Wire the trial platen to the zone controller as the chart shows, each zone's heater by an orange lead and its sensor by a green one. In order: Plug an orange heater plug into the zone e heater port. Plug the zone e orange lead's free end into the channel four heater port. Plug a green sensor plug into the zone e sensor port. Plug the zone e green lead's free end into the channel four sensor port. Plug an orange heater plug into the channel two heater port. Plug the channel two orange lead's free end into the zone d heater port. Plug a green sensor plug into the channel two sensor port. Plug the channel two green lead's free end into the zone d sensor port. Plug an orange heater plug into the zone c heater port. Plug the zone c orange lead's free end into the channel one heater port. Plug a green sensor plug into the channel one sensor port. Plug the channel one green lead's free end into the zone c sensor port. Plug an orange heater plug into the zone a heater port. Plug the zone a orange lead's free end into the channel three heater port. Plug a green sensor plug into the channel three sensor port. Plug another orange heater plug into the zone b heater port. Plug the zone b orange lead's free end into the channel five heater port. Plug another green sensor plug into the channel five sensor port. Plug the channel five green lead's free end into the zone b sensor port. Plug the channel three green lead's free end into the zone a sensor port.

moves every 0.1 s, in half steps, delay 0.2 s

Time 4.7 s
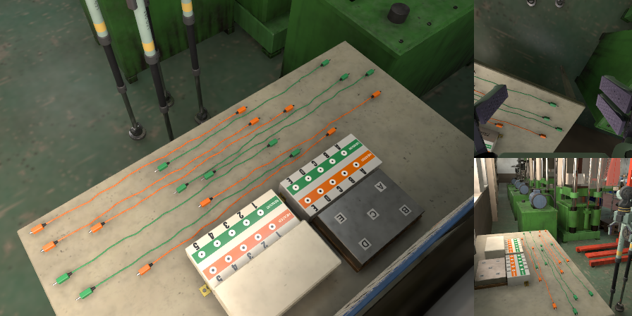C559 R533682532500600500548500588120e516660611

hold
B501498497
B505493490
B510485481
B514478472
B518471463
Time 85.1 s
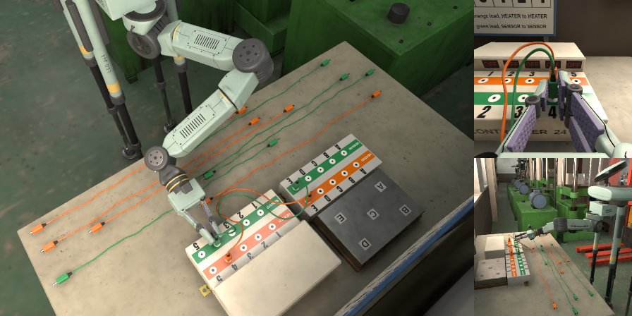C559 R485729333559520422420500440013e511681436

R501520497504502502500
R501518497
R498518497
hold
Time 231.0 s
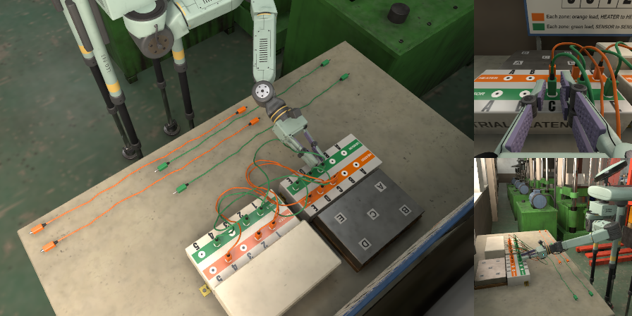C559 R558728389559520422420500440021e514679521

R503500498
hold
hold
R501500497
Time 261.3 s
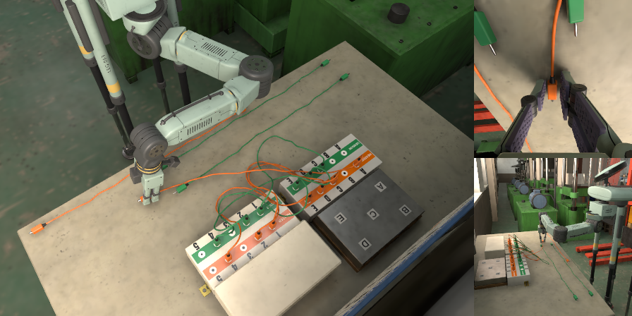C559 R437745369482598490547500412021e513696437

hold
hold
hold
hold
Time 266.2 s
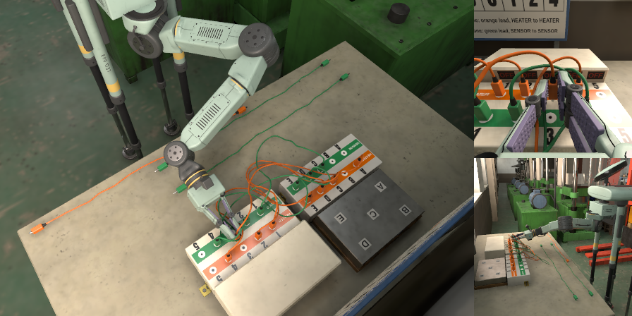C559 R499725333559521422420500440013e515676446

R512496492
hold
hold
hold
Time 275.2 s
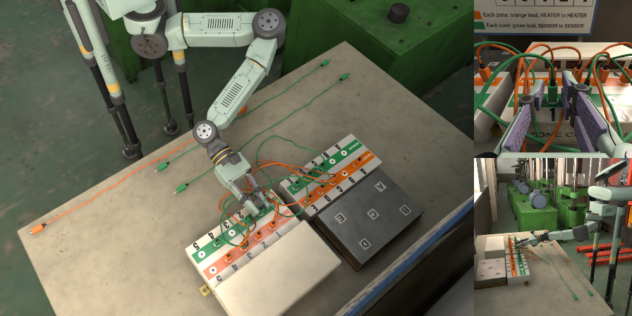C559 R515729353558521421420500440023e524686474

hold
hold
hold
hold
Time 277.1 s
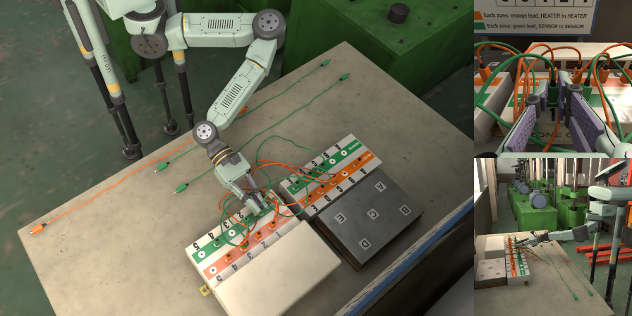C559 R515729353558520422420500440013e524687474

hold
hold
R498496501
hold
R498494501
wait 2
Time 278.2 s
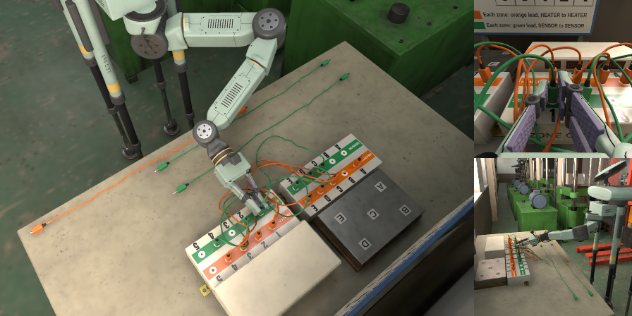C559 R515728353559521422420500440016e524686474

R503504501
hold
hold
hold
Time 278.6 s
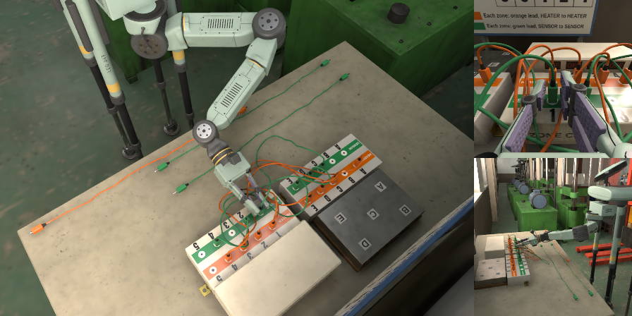C559 R515728353559521422420500440021e524686474

hold
hold
R500502500
hold
R500502500
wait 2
R496500505
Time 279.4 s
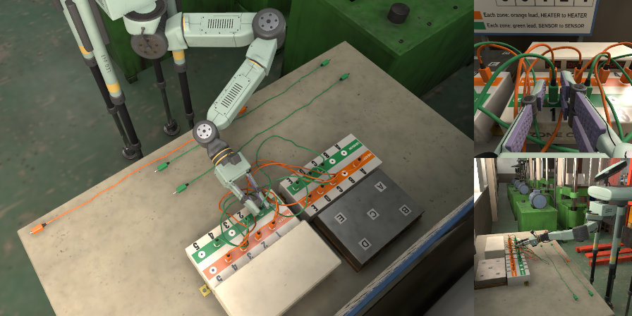C559 R515729353559521422420500440021e524686474

R490498514
R480490528
R474484537
R472476541
R473472535
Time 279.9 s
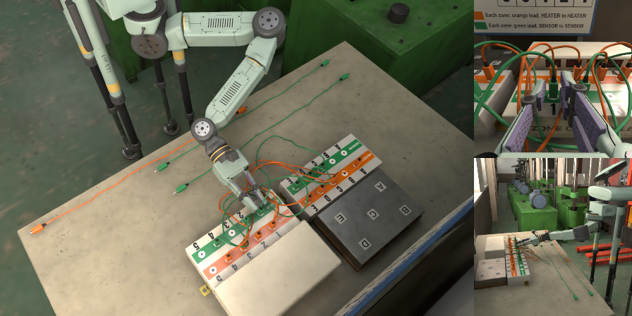C559 R513728356558521422420500440021e524686476

R481474525
R488482515
R494492506
hold
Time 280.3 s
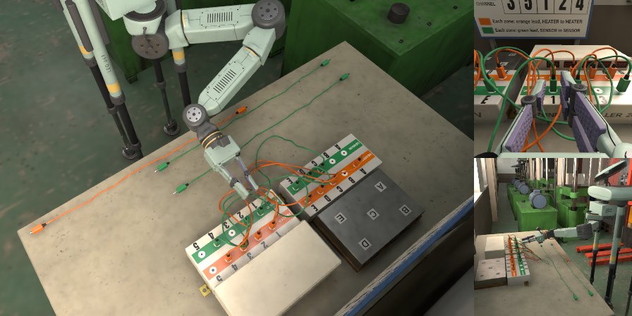C559 R507723364558521422420500440021e524682480

hold
hold
R494496506e498488501
R490492514502498503500e496484505
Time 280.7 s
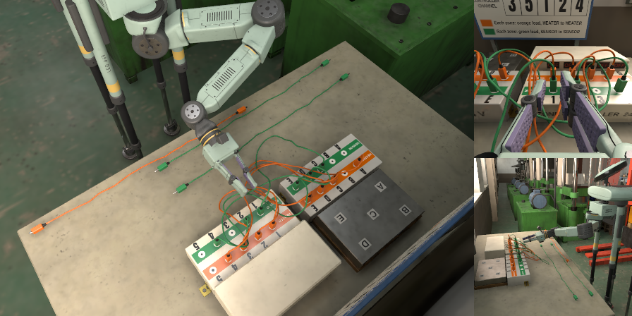C559 R507722365559521422420500440021e523681481

R487488516503496512500e496484508
R485488517506494520500e498486508
R487490516509490528500
R489496512512488533500
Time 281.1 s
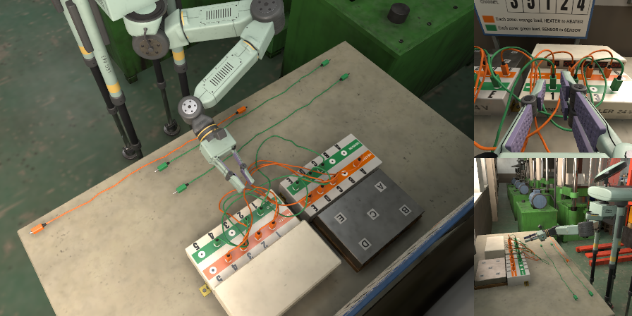C559 R505720367559526423421496439021e523679482

R490500507514488534500
R491498504512488533500
R492498503511486534500
R492500503512484535500
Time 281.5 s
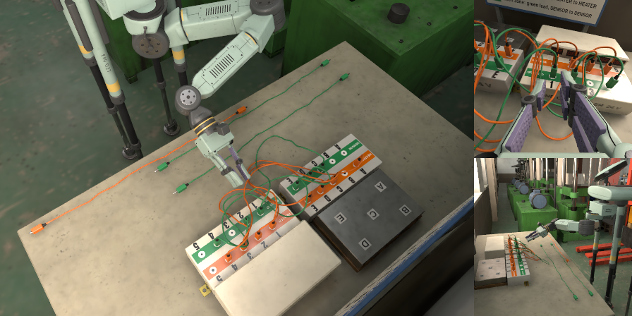C559 R502719370556545431429484432021e523676482

R492500503514484534500
R491500501512484533500
R490502500512484533500
R488504501512484533500
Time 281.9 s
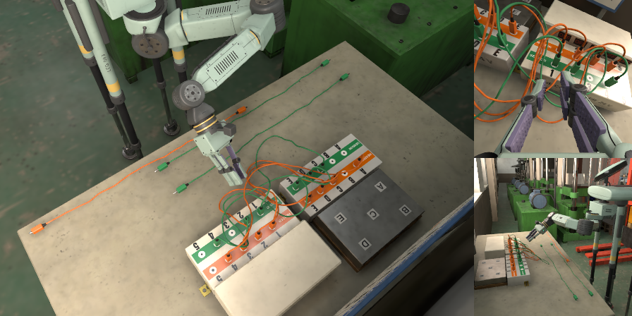C559 R500719370550564442442475422021e522676480

R488504501511482531500
R486504500511482531500
R484504501511480531500
R482504502510478529500e496502476
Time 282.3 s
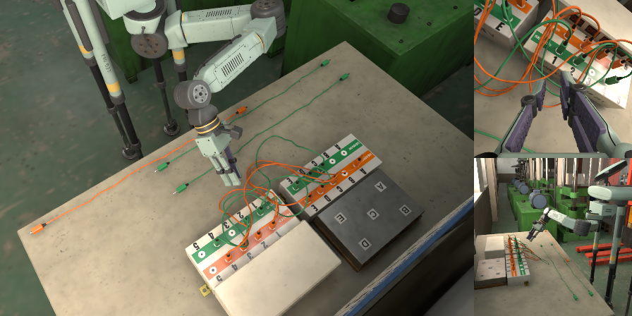C559 R498719370539580454460470414021e523677475

R479504502510476529500e497500473
R474504501509476528500e498504472
R471504500508474526500e498504472
R468506502507472524500
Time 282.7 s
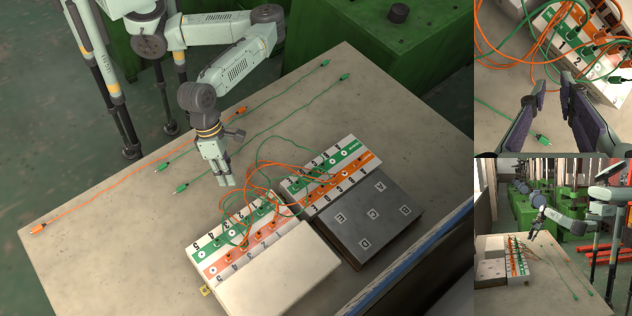C559 R494720371527590466481470407021e522678470

R466504504505470525500
R465506505504470524500
R463508506505470521500
R458508506505470521500
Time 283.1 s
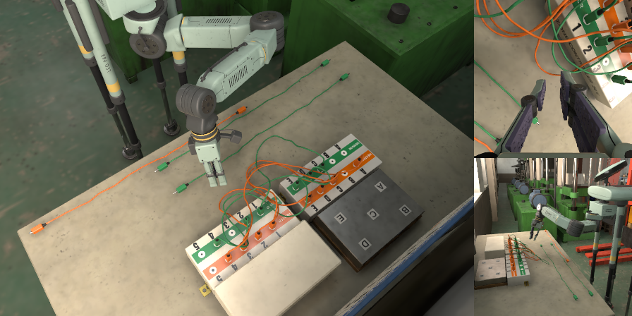C559 R487721371516595474507473404021e522680464

R457508507506470523500e498506487
R458508509506470523500e498506489
R456508510507470524500e499510491
R457510512507472524500
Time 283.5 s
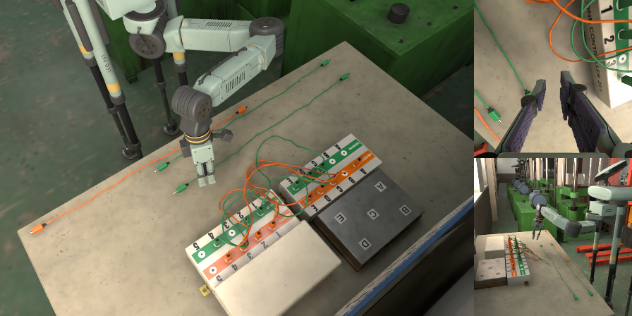C559 R478723373505598480532479407021e521682461

R457514512507472524500
R456518513507472524500
R456524513507476522500
R463528513507484517500
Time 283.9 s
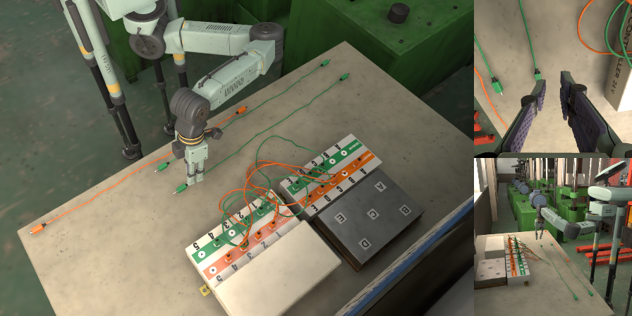C559 R469726375492598485554491416021e521685459

R475530510504492509500
R489524505
R498514501
R500504500
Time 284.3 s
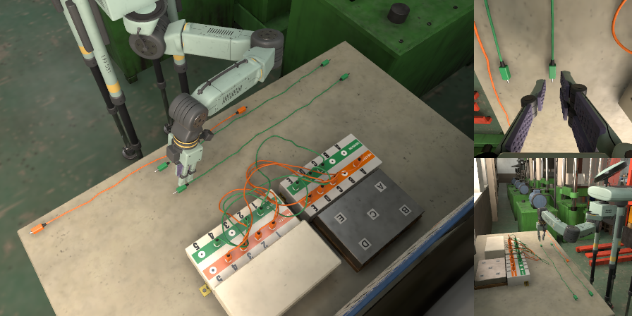C559 R462731378484598487562500422021e522690459

hold
hold
R500506500e501496502
R502516499
R502530499
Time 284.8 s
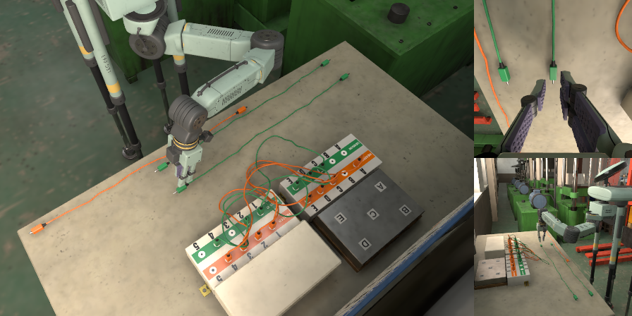C559 R462732378484598487562500422021e522691459

R502542499500498500500
R502546499
R502544499
R500534500
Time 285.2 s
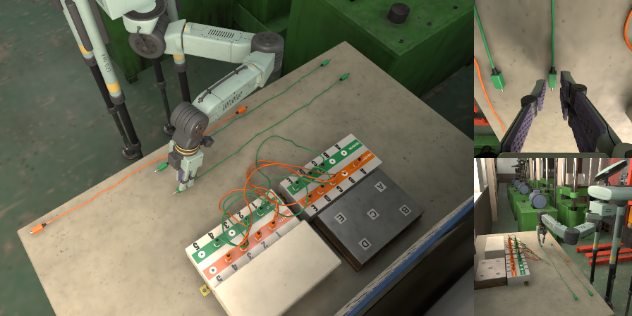C559 R462739377484598487563500422021e522694459

R500520500e501504502
hold
hold
hold
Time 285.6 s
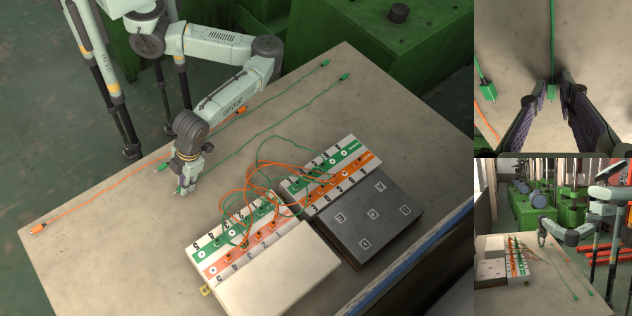C559 R462746377484598487563500422021e522697460

R500500500500500500479
hold
hold
hold
hold
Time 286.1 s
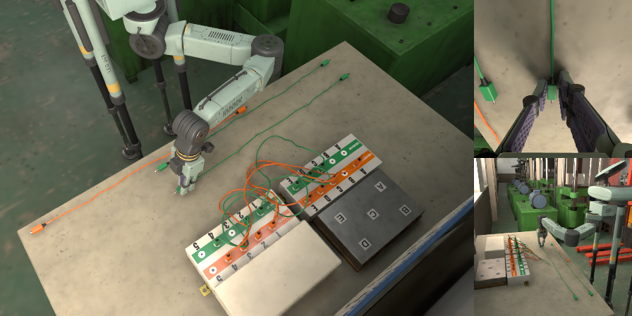C559 R462746377484598487563500422014e522697460

hold
hold
hold
R500490500
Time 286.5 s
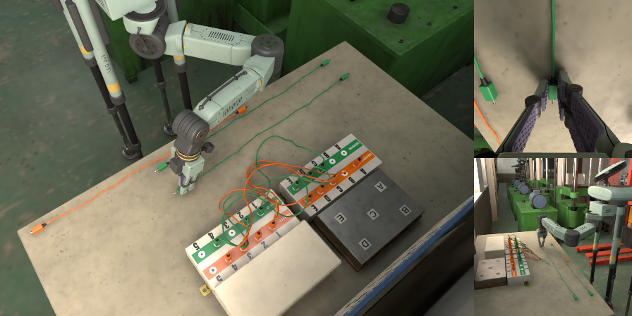C559 R462746377484598487563500422013e522697460

R502478499499502498500
R507464496500508493500
R512458492498516487500
R518456488495522479500
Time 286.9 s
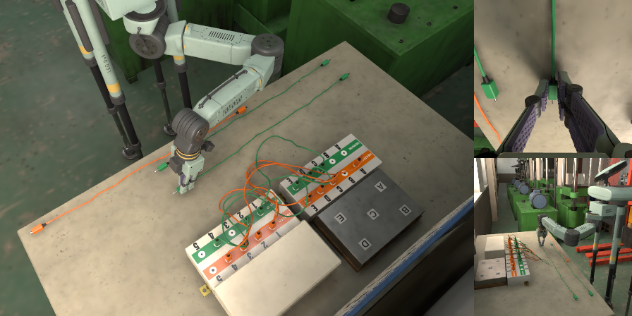C559 R462743377484598487563499422013e522696460

R522462485493526476500
R522468483493526476500e491456487
R522472483495528475500
R522474483494528473500
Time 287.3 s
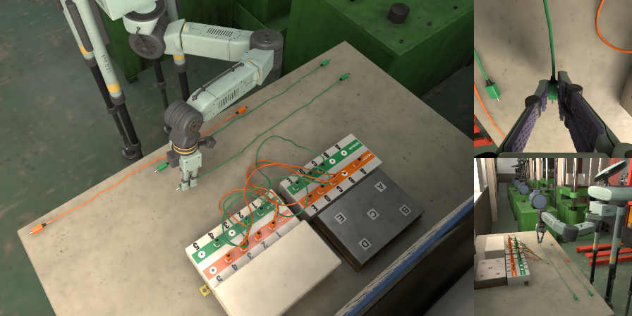C559 R466735375496599485549489414013e521688456

R522478483494528473500
R522480483494528473500
R521480481493528476500
R523480480493528476500
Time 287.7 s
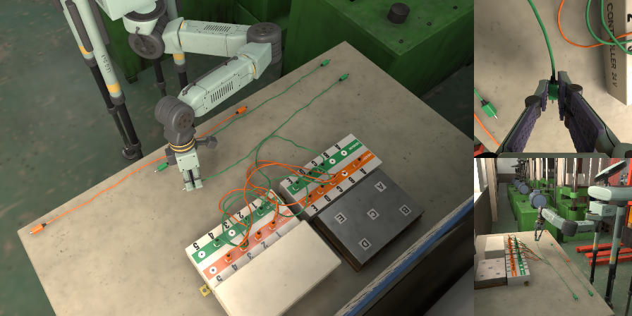C559 R471729371511597480528478406013e519681454

R522484478493528476500e494476502
R522484478495530475500e495474503
R522484478494528473500
R523484477492528474500
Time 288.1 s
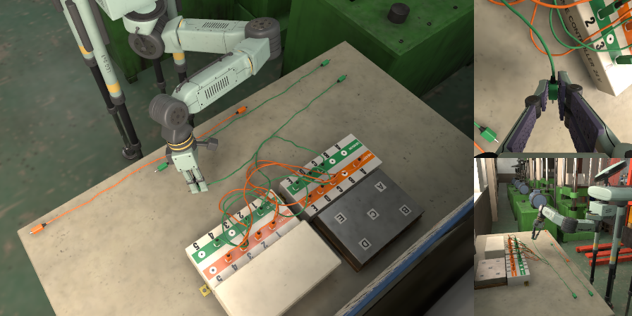C559 R475725367523593472503471404013e518676454

R522486478492528474500
R522486478492526474500
R520488477492526474500
R520490477491526472500
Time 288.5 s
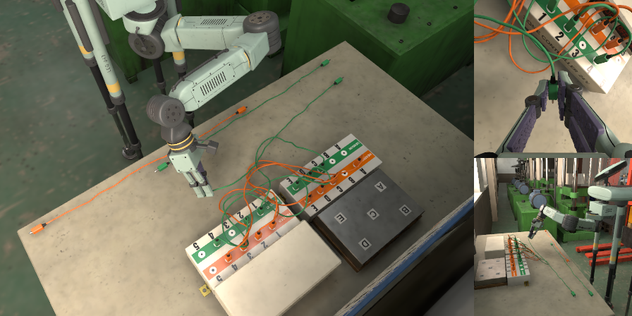C559 R480722362534586462477468408013e517672455

R519494478488524472500
R517494479487522470500
R517494479489520469500e497482507
R515494480488518467500
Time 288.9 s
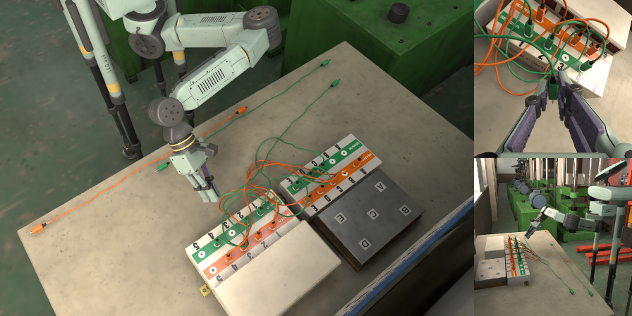C559 R484720357542575450455470416013e517670457

R513496479488516467500e501508497
R511500481488514467500e507532493
R512502482488514467500e504524492
R510502483486514466500
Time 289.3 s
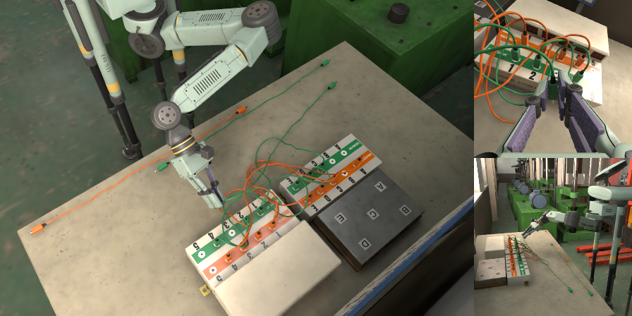C559 R488719353551559437437476426013e517669457

R508502483488512465500
R510504479488510465500
R513506477489510466500
R518512473490508471500
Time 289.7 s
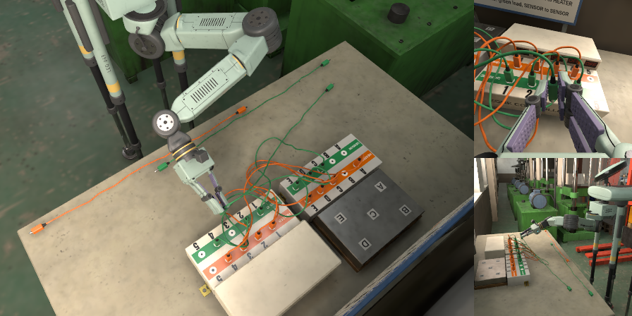C559 R490719349557540428425487435013e517671455

R520516469493506478500
R518516473497504488500
R513512479
R506506491
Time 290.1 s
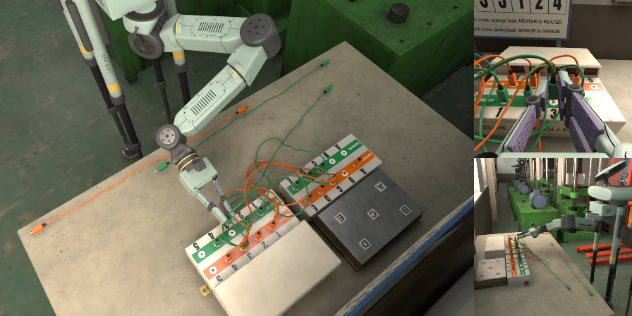C559 R493721343559522422420499440013e516673450

hold
hold
R499504498
R499508496
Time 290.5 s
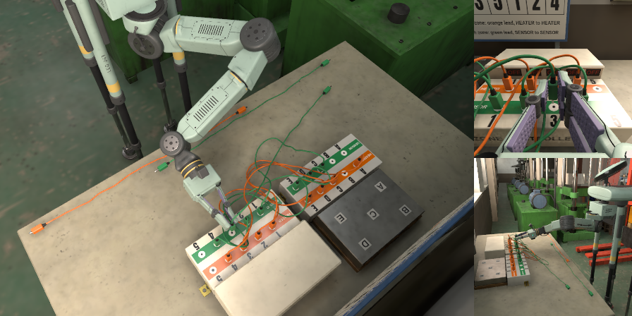C559 R495723340558521422420500440013e516675449

R499510496
R500510500
R499510503
R499508503
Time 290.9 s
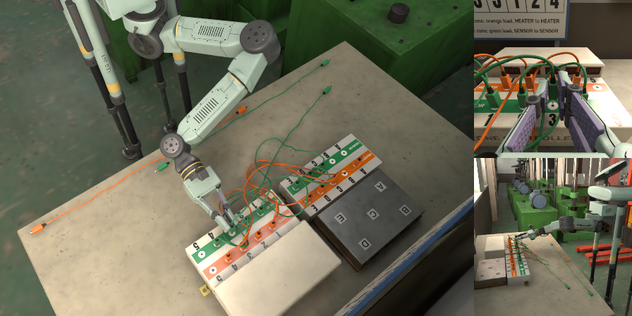C559 R495725340558521422420500440013e516676448

R500508500
R499506498
hold
R500504500
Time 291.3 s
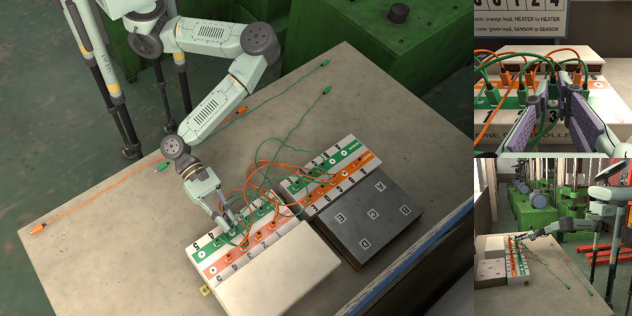C559 R495726340558520421420500440013e516677448

R499502503501500502500
hold
R498502501
R500504500
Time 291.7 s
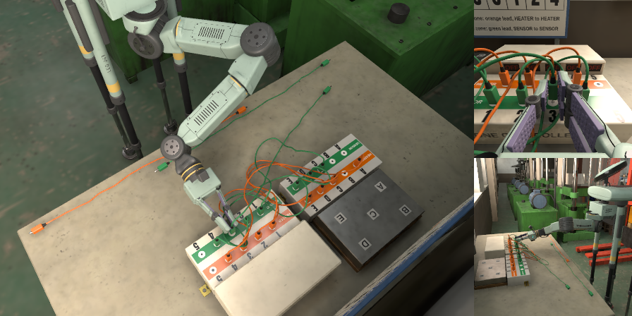C559 R495727340558520421420500440013e516677448

R500508500
R500512500
R500514500504500502500
R500512500
R500514500
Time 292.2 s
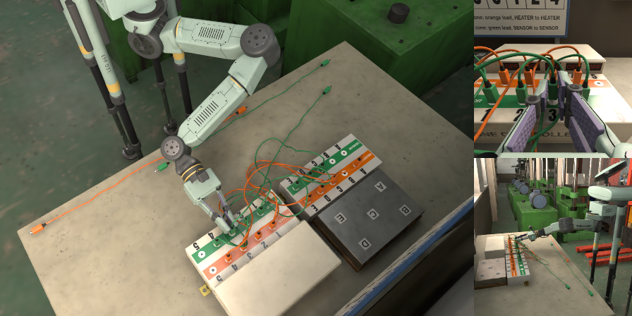C559 R495728340558520421420500440013e516678447

R500518500
R500520500
R500520500505500504500
R500518500
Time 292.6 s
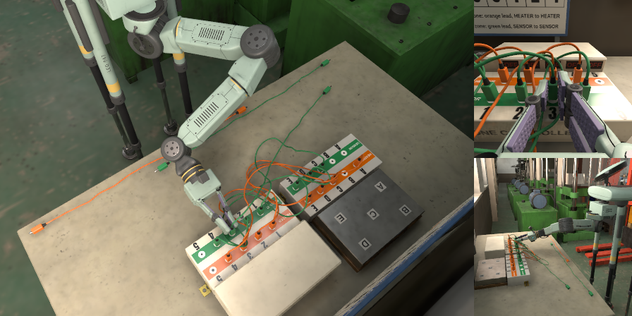C559 R495729340559521422420500440013e516679447

hold
hold
R500514500502500503500
R500508500501500502500
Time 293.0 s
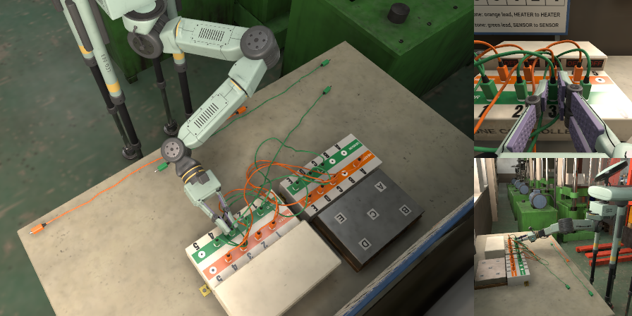C559 R495729340559521422420500440013e516679447

R498502501
R498498501
R498496501
R498496501500500500500
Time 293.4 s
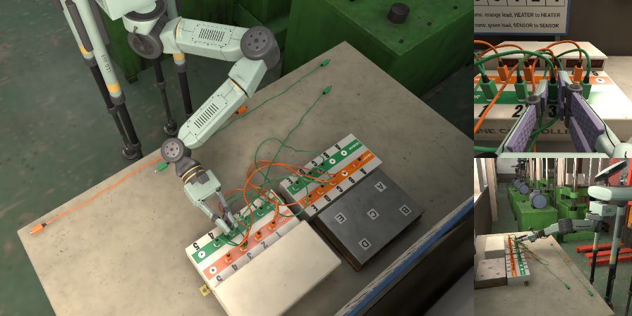C559 R495729340559520422420500440013e516679447

hold
hold
R498498501500500500514
R498500501500500500508
hold
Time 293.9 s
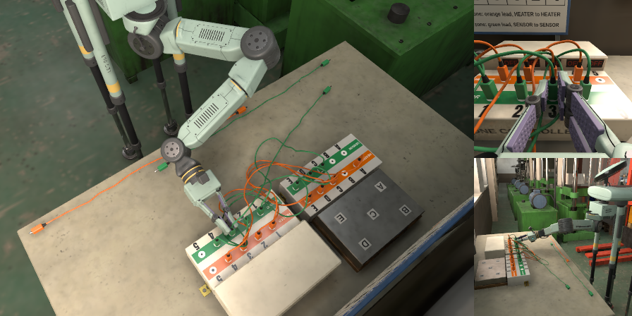C559 R495729340559521422420500440013e516679447

hold
hold
hold
hold
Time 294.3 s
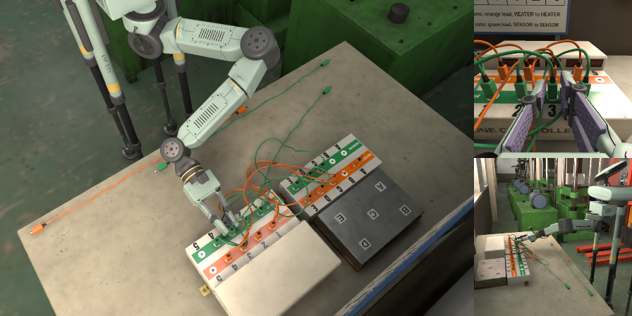C559 R495729340559521422420500440021e516679447

R496500505e497492499
R489498512
R478492525
R473484535
R472478538
R475472534
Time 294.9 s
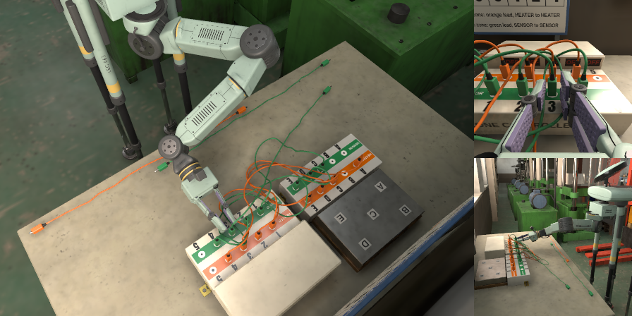C559 R492728343559521422420500440021e516678447

R481476525
R488484515
R496492505
hold
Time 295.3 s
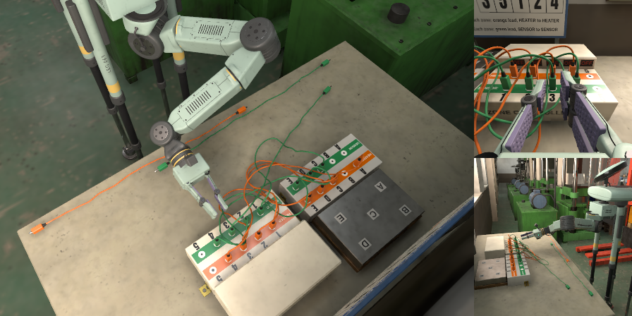C559 R487723350559521422420500440021e516674450

hold
R500500500
R498498501
R499494506498502501500
R498486511497504502500
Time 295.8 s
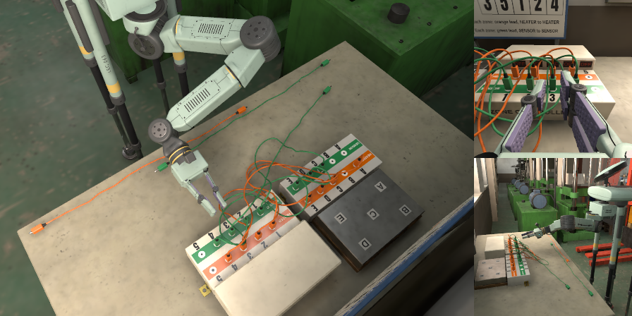C559 R487722351559521422420500440021e516674450

R498480516491510504500
R501478519487516506500
R500480522482522510500
R500480522479526512500e521506592
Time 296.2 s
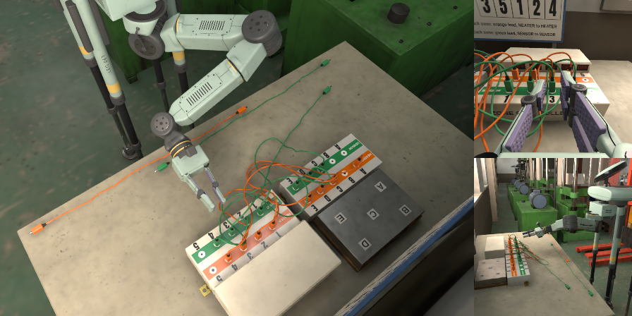C559 R486719353554519418417495444021e517673454

R503484522480530513500e519512600
R505484521480532513500e515520608
R504486524483532514500e508528613
R505488525486532515500
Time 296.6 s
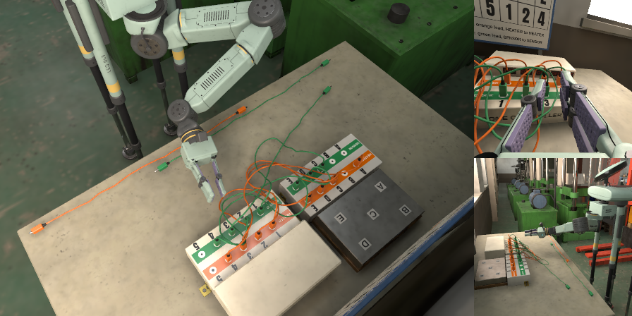C559 R487715358536511407409481462021e521674473

R505486525488534515500
R505490525490536514500
R506494527493536514500
R507494529497536514500
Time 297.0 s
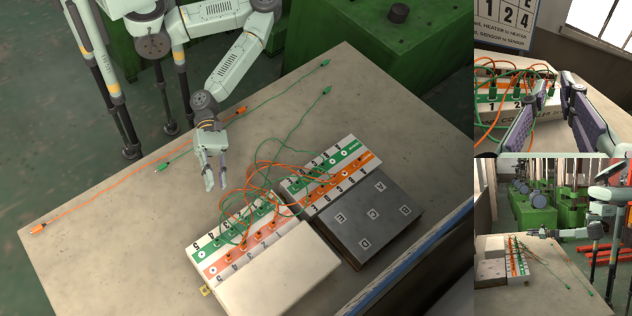C559 R487712363513504401406469487021e522681496

R507494529499538513500
R507494532502538513500
R508498533503536512500
R506498534507536510500
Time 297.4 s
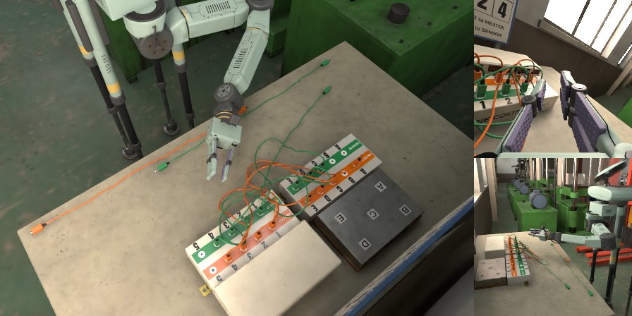C559 R488711369486502401409460512021e518696515

R507498536508536509500
R507498536508536509500
R509498538509538506500
R507500539511538505500
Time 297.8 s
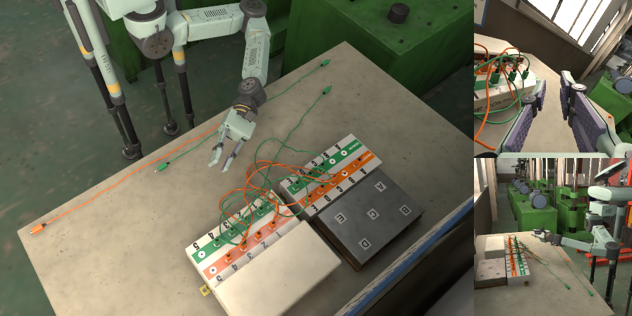C559 R490711377461505408418452532021e513713523

R506500542512538504500
R506502542511536502500
R507502543512536499500
R507504543512536497500
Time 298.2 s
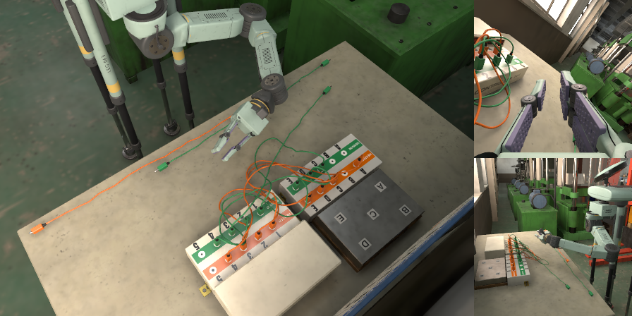C559 R491711386438510422431446548021e513717522

R507504546514536493500
R505504547515536490500
R506506549513534487500
R506506549512534482500
